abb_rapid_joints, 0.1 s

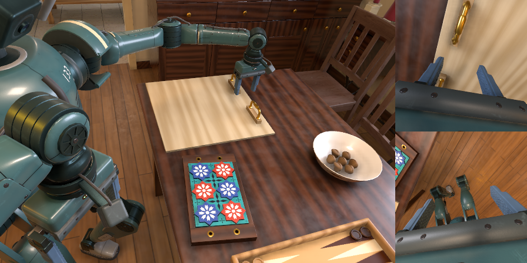R joints 114 56 -78 125 -60 107 -94, 310 -202 290, 0 0 -100, -18 -98 0, 110. L joints 78 63 -73 56 82 -93 -59, 497 561 97, 0 0 -100, -77 -64 0, 67. Torso joints 305. Base. Camera 495 -372 701, -13 72 -68, 97 25 8
T_ROB_R: MoveAbsJ [113.9,55.5,-78.1,125.3,-59.6,106.6,-93.8], vmax, fine, tool0;
T_ROB_R: g_MoveTo 110.0;
T_ROB_L: MoveAbsJ [78.4,63.4,-73.1,55.8,82.3,-92.7,-59.1], vmax, fine, tool0;
T_ROB_L: g_MoveTo 67.2;
Set_torso [305.0];
Set_base [0.0,0.0,0.0];

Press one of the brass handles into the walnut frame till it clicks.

T_ROB_R: MoveAbsJ [114.0,55.5,-78.0,125.3,-59.6,106.6,-93.7], vmax, fine, tool0;
T_ROB_L: MoveAbsJ [78.4,63.5,-73.1,55.9,82.3,-92.6,-59.1], vmax, fine, tool0;
Set_base [-0.5,0.5,-0.1];
